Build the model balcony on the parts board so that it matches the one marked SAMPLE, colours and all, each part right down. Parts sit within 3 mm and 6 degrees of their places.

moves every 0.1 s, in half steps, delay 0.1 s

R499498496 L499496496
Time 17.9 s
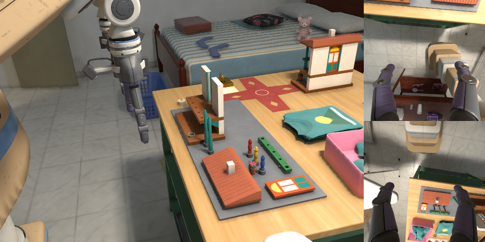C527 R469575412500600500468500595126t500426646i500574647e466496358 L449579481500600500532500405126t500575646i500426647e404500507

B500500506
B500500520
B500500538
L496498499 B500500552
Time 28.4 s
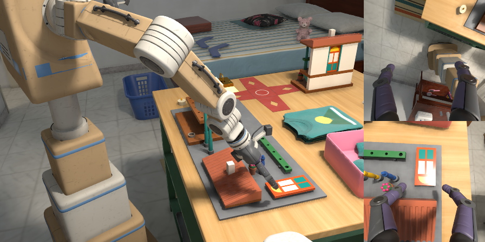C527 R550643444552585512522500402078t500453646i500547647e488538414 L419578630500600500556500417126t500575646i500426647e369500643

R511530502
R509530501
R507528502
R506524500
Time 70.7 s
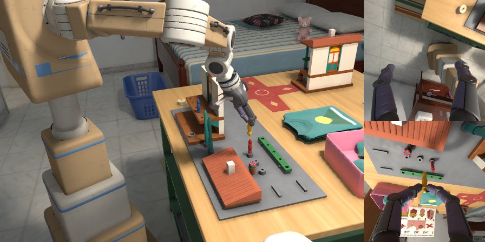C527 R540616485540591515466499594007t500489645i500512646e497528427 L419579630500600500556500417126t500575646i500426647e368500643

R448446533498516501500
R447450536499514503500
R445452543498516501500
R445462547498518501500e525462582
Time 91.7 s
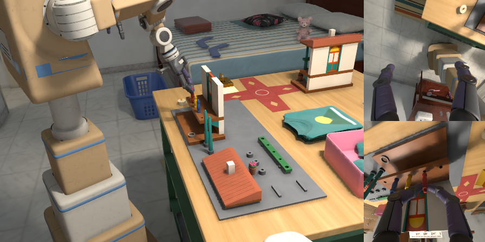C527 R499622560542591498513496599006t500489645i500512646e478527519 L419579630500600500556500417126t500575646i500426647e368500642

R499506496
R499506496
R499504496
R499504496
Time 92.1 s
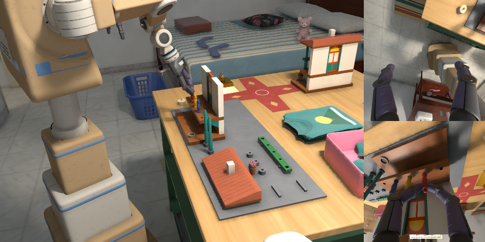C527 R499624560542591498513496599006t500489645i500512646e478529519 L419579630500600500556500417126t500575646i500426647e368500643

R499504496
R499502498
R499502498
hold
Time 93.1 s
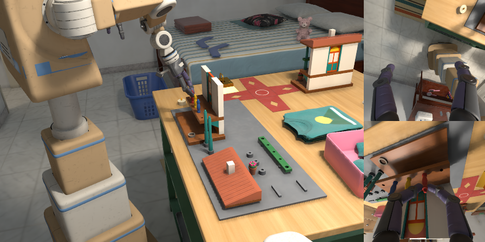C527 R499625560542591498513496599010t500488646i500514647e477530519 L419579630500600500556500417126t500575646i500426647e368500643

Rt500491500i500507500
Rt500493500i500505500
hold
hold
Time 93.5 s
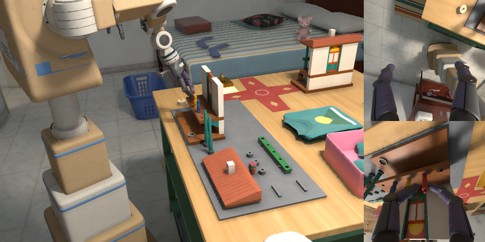C527 R499625560542591498513496599024t500479646i500520647e477530519 L419579630500600500556500417126t500575646i500426647e368500643

hold
R499496496
R499490496
R499484496
R499476496
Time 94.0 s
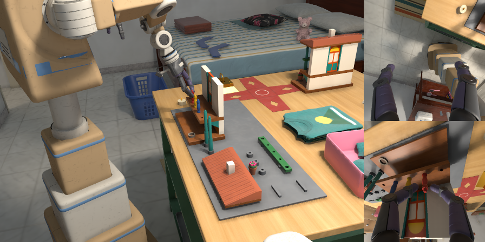C527 R499624560542591498513496599025t500479646i500521647e478529519 L419579630500600500556500417126t500575646i500426647e368500643

R499470498
R499474496
R499480496
hold
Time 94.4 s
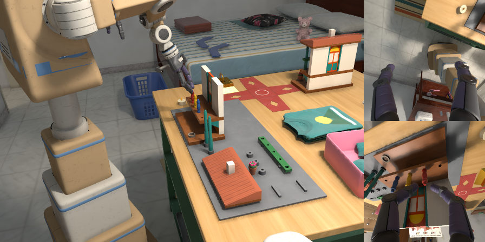C527 R499619560542591498513496599025t500479646i500521647e478526518 L419579630500600500556500417126t500575646i500426647e368500643

hold
hold
R498492488
R499486479499500498500
R499478468497500499500
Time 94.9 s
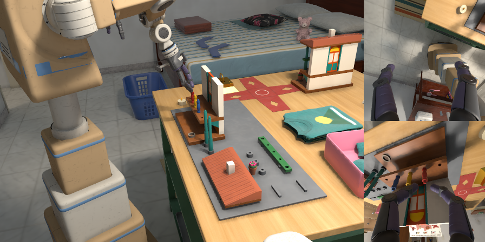C527 R499618559542591498513496599025t500479646i500521647e480524517 L419579630500600500556500417126t500575646i500426647e368500643

R498474458
R498472446496500501500e521466476
R499474430494500502500
R502484423e526466465
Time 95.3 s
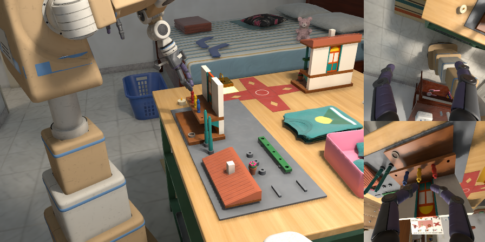C527 R499614550542591496513498599025t500479646i500521647e485518511 L419579630500600500556500417126t500575646i500426647e368500642

R504490416e526464461
R505498413
R508500414498500501500
R511500416
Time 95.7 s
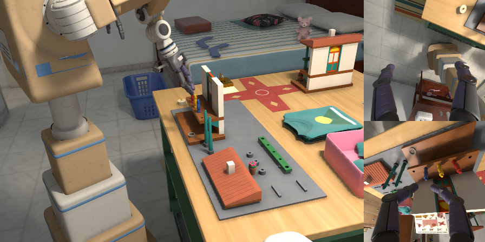C527 R500612533542591496513499599025t500479646i500521647e491513502 L419579630500600500556500417126t500575646i500426647e368500643

R512502419e528492452
R515514429
R515528442e526526461
R511540460
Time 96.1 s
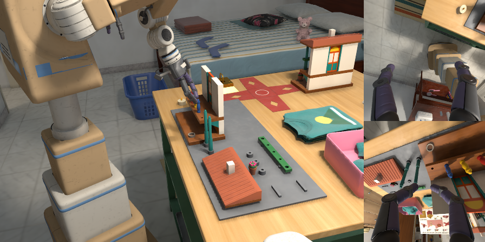C527 R503615518542591495513499599025t500479646i500521647e497514492 L419579630500600500556500417126t500575646i500426647e368500643

R505542473
R502534487
R499522492
R499510496
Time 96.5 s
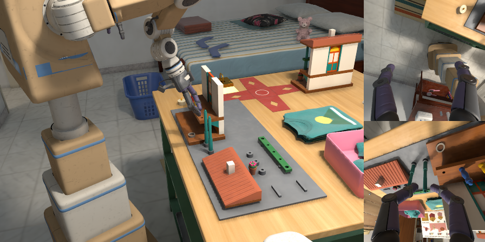C527 R504623514542591495513500599025t500479646i500521647e499520491 L419579630500600500556500417126t500575646i500426647e368500643

hold
R499498498
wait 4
R498498501
hold
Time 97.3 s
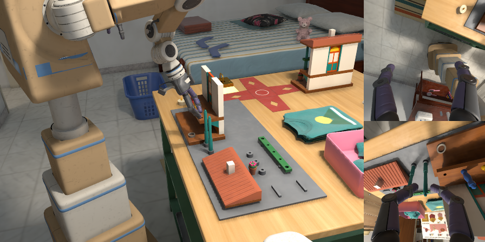C527 R504624514542591495513500599025t500479646i500521647e499521491 L419579630500600500556500417126t500575646i500426647e368500643

hold
hold
R501500497
R505502496
R511508496
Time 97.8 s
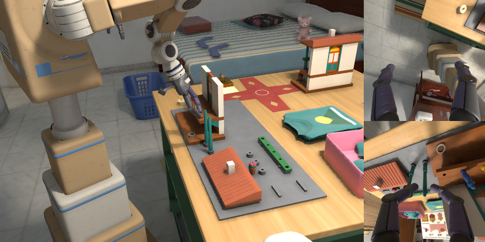C527 R505624514542591495513500599025t500479646i500521647e499521491 L419579630500600500556500417126t500575646i500426647e368500643

R516510497
R516512498
R514512497e508522487
R509510497
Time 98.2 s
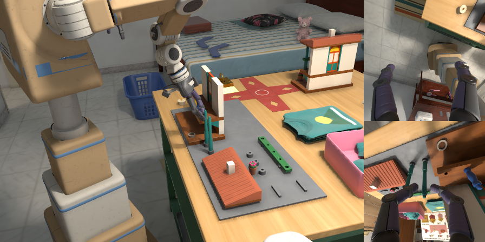C527 R508627514542591495513500599025t500479646i500521647e500524489 L419579630500600500556500417126t500575646i500426647e368500643

R506508498e507520489
hold
hold
hold
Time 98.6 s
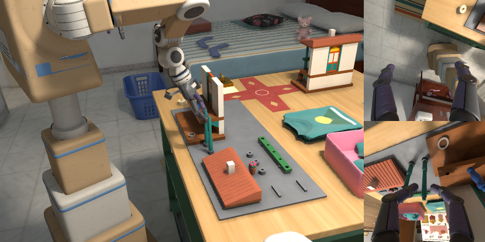C527 R509628514542591495513500599025t500479646i500521647e501526487 L419579630500600500556500417126t500575646i500426647e368500643

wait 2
Rt500504500i500495500
hold
Rt500504500i500495500
Rt500504500i500495500
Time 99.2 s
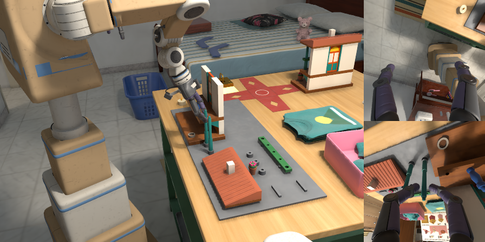C527 R509628514542591495513500599017t500483646i500516647e501526487 L419579630500600500556500417126t500575646i500426647e368500643

Rt500504500i500495500
Rt500504500i500495500
Rt500504500i500495500
Rt500502500i500497500
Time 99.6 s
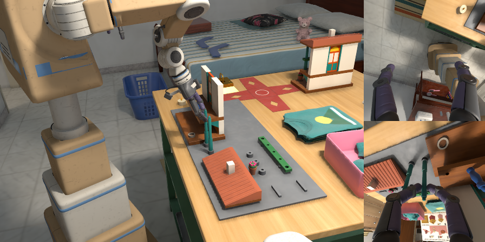C527 R509628514542591495513500599008t500487646i500512647e501526487 L419579630500600500556500417126t500575646i500426647e368500643

Rt500505498i500491496
Rt500511495i500482491
Rt500516492i500476487
Ri500478488
Ri500477488
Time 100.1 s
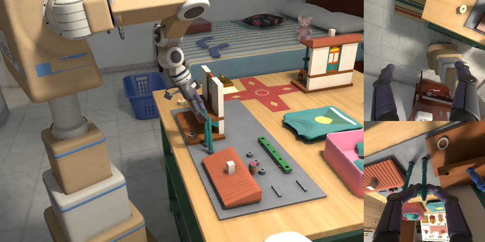C527 R509628514542591495513500599005t500489645i500510646e501526487 L419579630500600500556500417126t500575646i500426647e368500643

R499492498
R501484497
R501470497
R499458498
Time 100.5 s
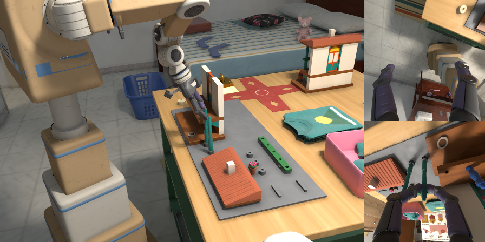C527 R509626514542591495513500599005t500489645i500510646e501524487 L419579630500600500556500417126t500575646i500426647e368500643

R499444496
R497432497
R494424500
R489418504e484428502
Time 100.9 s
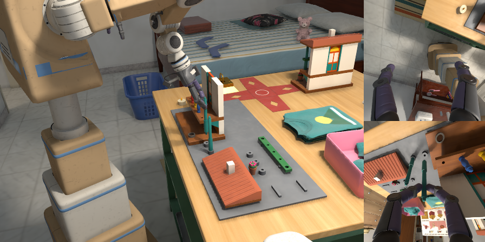C527 R509613514542591495512499599005t500489645i500510646e501514484 L419579630500600500556500417126t500575646i500426647e368500643

R484422514e474424511
R482426528498498501500e468430518
R479434542498494501500e461436527
R477440555500494500500
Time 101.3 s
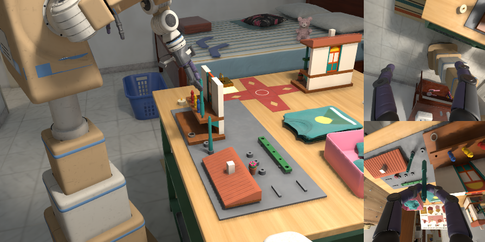C527 R506598519542591496511500599005t500489645i500510646e494499487 L419579630500600500556500417126t500575646i500426647e368500642

R476454564500494500500
R473466569500492500500e466482548
R474478571500490500500
R473484573500490500500
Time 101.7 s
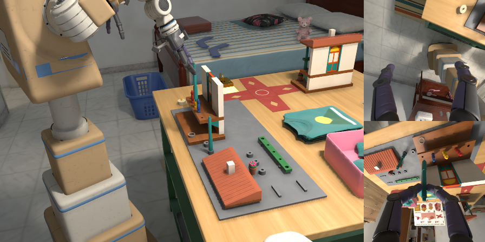C527 R500590536542591498504500600004t500489645i500510646e487494497 L419579630500600500556500417126t500575646i500426647e368500643

R476490576500490500500
R481490579502490499500
R485494577503488501500t500510496i500484493
R487496577502488499500t500509496i500487494e462514547
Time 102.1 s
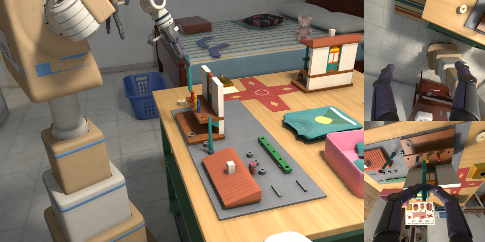C527 R496589551542591501498500600005t500489645i500510646e480496507 L419579630500600500556500417126t500575646i500426647e368500643

R491502577502490499500t500510496i500484493
R499510575502492499500t500512495i500482492
R506528566t500514494i500479490
R509546550t500515493i500477489
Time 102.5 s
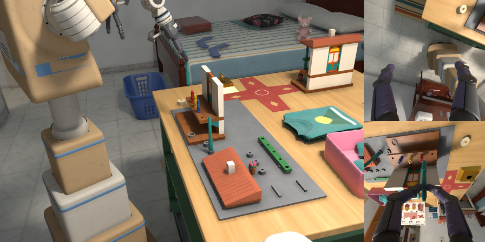C527 R496593568541591503492501600004t500489645i500510646e472502517 L419579630500600500556500417126t500575646i500426647e368500643

R508556529e494568530
R503554509
R501546497i500478488
R498534494t500510496i500484493
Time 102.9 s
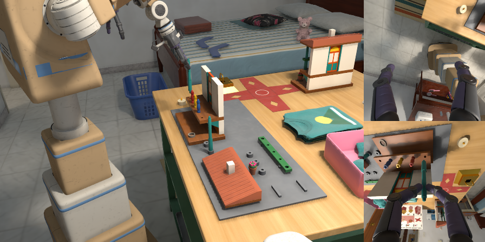C527 R497603571541591503492500600004t500489645i500509646e471513521 L419579630500600500556500417126t500575646i500426647e368500642

R498520494t500506498i500490496
hold
Rt500507497
Ri500490496
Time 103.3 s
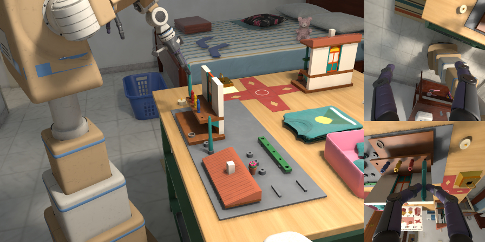C527 R497606571542591503492500600005t500488646i500510647e471515522 L419579630500600500556500417126t500575646i500426647e368500642

hold
hold
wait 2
R500498494
hold
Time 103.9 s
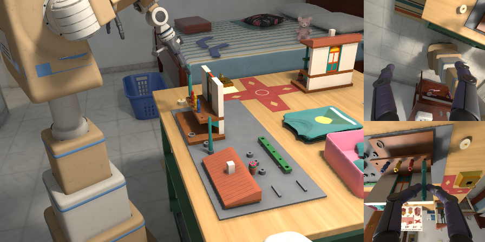C527 R497606571542591503492500600005t500488646i500510647e471515521 L419579630500600500556500417126t500575646i500426647e368500642

hold
R499496496
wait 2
R497498499
R497498499502500499500
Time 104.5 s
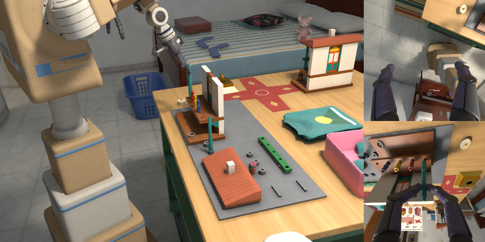C527 R497606571542591503492500600005t500488646i500510647e471515522 L419579630500600500556500417126t500575646i500426647e368500642

R497498499
R497498499
R497500497
R497502497503500501500
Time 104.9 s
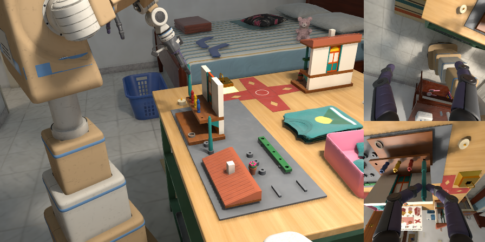C527 R496606571542591504492499600005t500488646i500510647e471515522 L419579630500600500556500417126t500575646i500426647e368500642

hold
hold
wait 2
R500498494
R500500494
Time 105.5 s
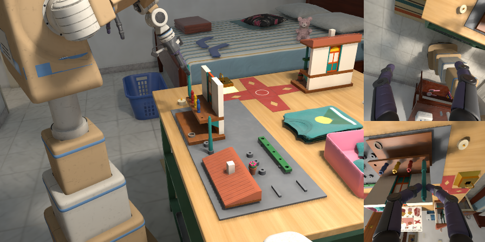C527 R496607571542591505492498600005t500488646i500510647e472515521 L419579630500600500556500417126t500575646i500426647e368500642

R500502494
R499502496
R499502496
R499504496
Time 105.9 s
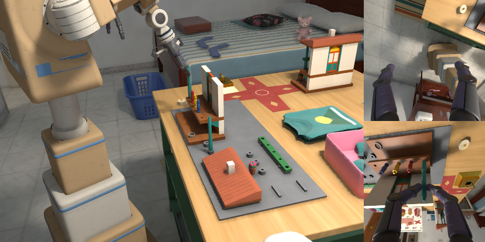C527 R496608571542591505492498600005t500488646i500510647e472516521 L419579630500600500556500417126t500575646i500426647e368500642

R499504496
R499502498
R499502498
R499502496
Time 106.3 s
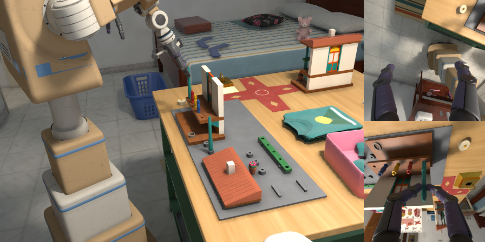C527 R496609571542591505492498600005t500488646i500510647e472517522 L419579630500600500556500417126t500575646i500426647e368500642

R499504496
Re501514502
hold
hold
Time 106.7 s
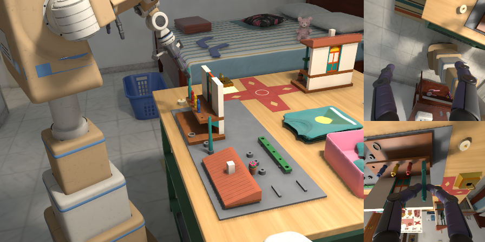C527 R496610571542591505492498600005t500488646i500510647e472519522 L419579630500600500556500417126t500575646i500426647e368501642

hold
R501498496
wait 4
R501498496t500504498i500495498
Rt500501500i500499500
Rt500498500i500502500
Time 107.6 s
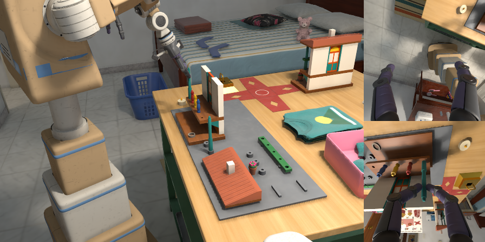C527 R497610571542591505492498600006t500488646i500511647e473519521 L419579630500600500556500417126t500575646i500426647e368501642

Rt500496500i500504500
Rt500490500i500511500
R499498496i500510500
Rt500495500i500507500
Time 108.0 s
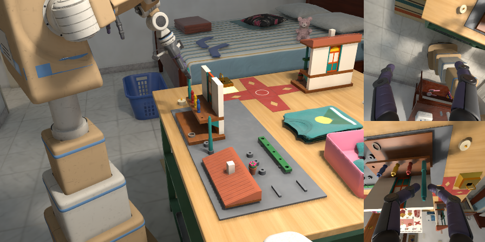C527 R497610571542591505492498600023t500479646i500519647e473519521 L419579630500600500556500417126t500575646i500426647e368501642

Ri500502500
Rt500501500
hold
R496496495
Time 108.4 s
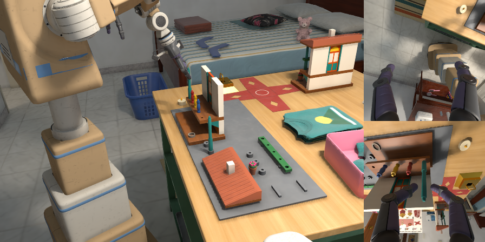C527 R496610571542591505492498600026t500478646i500521647e473519521 L419579630500600500556500417126t500575646i500426647e368501642

R489492493
R481488494
R474486492
R472486493
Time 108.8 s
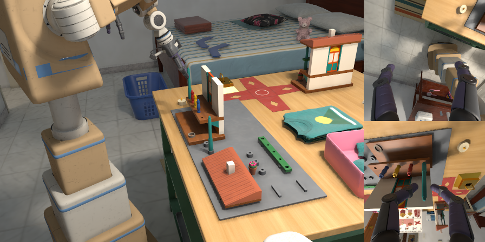C527 R493608571542591505492498600026t500479646i500521647e472517521 L419579630500600500556500417126t500575646i500426647e368501642

R477488495
R486490496
R492494496
hold
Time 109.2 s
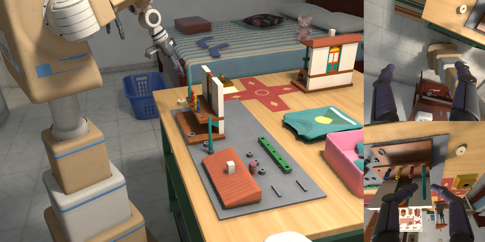C527 R490607571542591505492498600026t500479646i500521647e471516522 L419579630500600500556500417126t500575646i500426647e368501642

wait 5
R499498496
hold
hold
R498498488
R499498479500502500500
R503498467
